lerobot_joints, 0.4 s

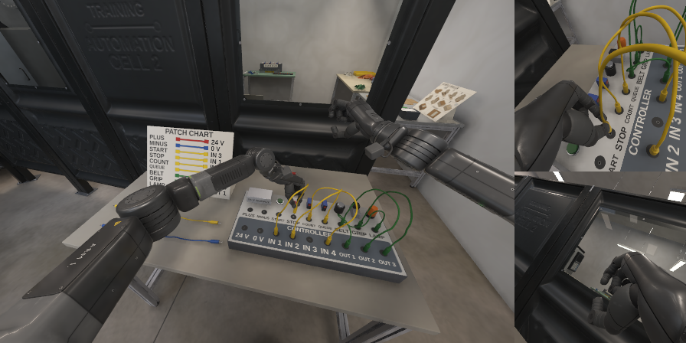R joints 82 65 -69 104 28 -13 62, 614 -226 1182, 74 43 -53, 49 20 85, 12, tips 17 28 106, 18 66 108, 6 44 74, -10 40 66, -21 39 60. L joints 80 4 -77 61 95 -58 -3, 520 -141 922, -30 -17 -94, -52 86 1, 0, tips 15 -38 124, 16 -54 125, 6 -45 64, -10 -43 57, -22 -42 52. Torso joints 279. Base. Head 0 34. Camera 108 -3 1383, 79 0 -61, 0 -100 0
{"right_j1.pos": 82.2, "right_j2.pos": 64.6, "right_j3.pos": -69.2, "right_j4.pos": 104.5, "right_j5.pos": 28.4, "right_j6.pos": -12.8, "right_j7.pos": 61.6, "right_grip.pos": 13, "right_thumb_x.pos": 17.3, "right_thumb_y.pos": 27.9, "right_thumb_z.pos": 106.1, "right_index_x.pos": 17.6, "right_index_y.pos": 66.1, "right_index_z.pos": 107.7, "right_middle_x.pos": 5.8, "right_middle_y.pos": 43.8, "right_middle_z.pos": 74.2, "right_ring_x.pos": -9.6, "right_ring_y.pos": 39.9, "right_ring_z.pos": 65.8, "right_little_x.pos": -21.0, "right_little_y.pos": 38.8, "right_little_z.pos": 59.8, "left_j1.pos": 79.9, "left_j2.pos": 4.3, "left_j3.pos": -77.3, "left_j4.pos": 61.2, "left_j5.pos": 94.8, "left_j6.pos": -58.3, "left_j7.pos": -2.6, "left_grip.pos": 0, "left_thumb_x.pos": 14.5, "left_thumb_y.pos": -37.5, "left_thumb_z.pos": 124.1, "left_index_x.pos": 16.2, "left_index_y.pos": -54.4, "left_index_z.pos": 125.4, "left_middle_x.pos": 6.2, "left_middle_y.pos": -44.9, "left_middle_z.pos": 63.9, "left_ring_x.pos": -9.7, "left_ring_y.pos": -42.8, "left_ring_z.pos": 56.6, "left_little_x.pos": -21.7, "left_little_y.pos": -41.6, "left_little_z.pos": 51.5, "t1.pos": 279.0, "forward.pos": 0.0, "left.pos": 0.0, "turn_left.pos": 0.0, "pan.pos": -0.1, "tilt.pos": 34.5}

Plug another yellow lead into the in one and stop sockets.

{"right_j1.pos": 90.7, "right_j2.pos": 65.6, "right_j3.pos": -72.4, "right_j4.pos": 111.0, "right_j5.pos": 44.6, "right_j6.pos": -38.8, "right_j7.pos": 60.1, "right_grip.pos": 12, "right_thumb_x.pos": 17.3, "right_thumb_y.pos": 27.1, "right_thumb_z.pos": 106.7, "right_index_x.pos": 17.5, "right_index_y.pos": 66.1, "right_index_z.pos": 108.0, "right_middle_x.pos": 5.7, "right_middle_y.pos": 44.0, "right_middle_z.pos": 74.5, "right_ring_x.pos": -9.6, "right_ring_y.pos": 39.8, "right_ring_z.pos": 65.7, "right_little_x.pos": -20.8, "right_little_y.pos": 38.7, "right_little_z.pos": 59.8, "left_j1.pos": 79.4, "left_j2.pos": 4.3, "left_j3.pos": -77.4, "left_j4.pos": 61.2, "left_j5.pos": 94.4, "left_j6.pos": -57.7, "left_j7.pos": -2.9, "left_grip.pos": 0, "left_thumb_x.pos": 16.1, "left_thumb_y.pos": -47.8, "left_thumb_z.pos": 121.2, "left_index_x.pos": 17.4, "left_index_y.pos": -45.0, "left_index_z.pos": 121.8, "left_middle_x.pos": 6.2, "left_middle_y.pos": -44.8, "left_middle_z.pos": 63.5, "left_ring_x.pos": -9.8, "left_ring_y.pos": -42.5, "left_ring_z.pos": 56.9, "left_little_x.pos": -21.3, "left_little_y.pos": -41.7, "left_little_z.pos": 51.5, "t1.pos": 279.4, "forward.pos": 0.0, "left.pos": 0.1, "turn_left.pos": 0.0, "pan.pos": -0.2, "tilt.pos": 34.5}
